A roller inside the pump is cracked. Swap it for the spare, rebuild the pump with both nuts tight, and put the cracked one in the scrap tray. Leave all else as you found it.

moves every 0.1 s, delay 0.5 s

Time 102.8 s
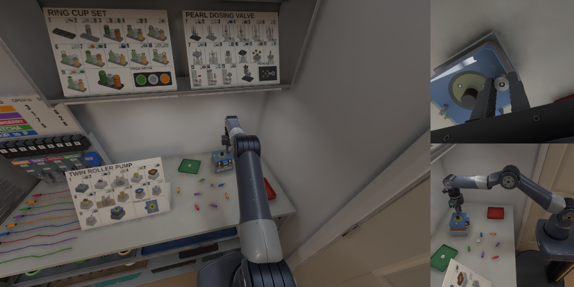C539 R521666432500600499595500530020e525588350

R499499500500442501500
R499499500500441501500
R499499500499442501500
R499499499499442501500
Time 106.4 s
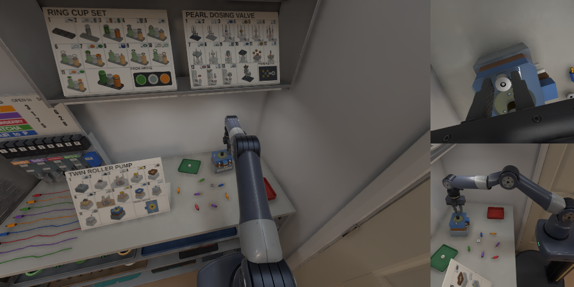C539 R521666433500600500503500400027e525587350

R500499499501534500500
hold
R501499499500501500500
hold
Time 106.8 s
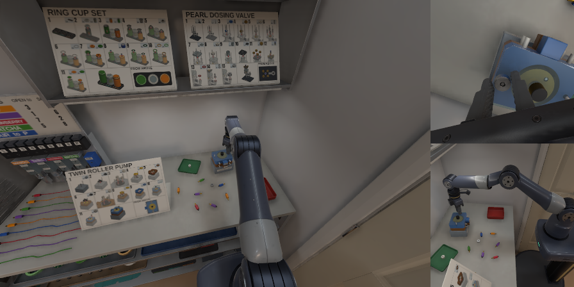C539 R521666433500600500424500435027e525587350

hold
R500499499500475500485
R500499499500451500500
R500499499500443500500
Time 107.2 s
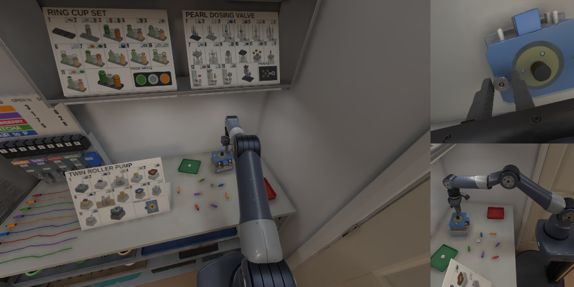C539 R521665433500600500404500471027e525587350

R500499499500442501500
R501499499500441501500
R501499499500442500500
R501499500499442500500
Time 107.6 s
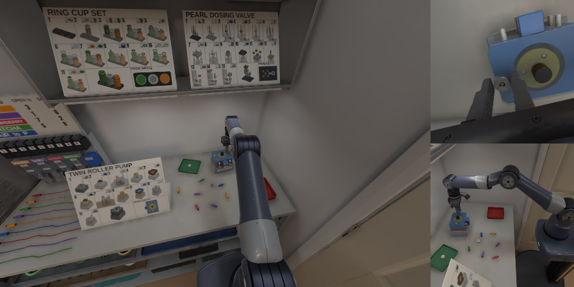C539 R521666433500600500415500447021e525587350

R501499500499441500500
R501499500500442500500
R501499500500441501500
R501499501500442501500
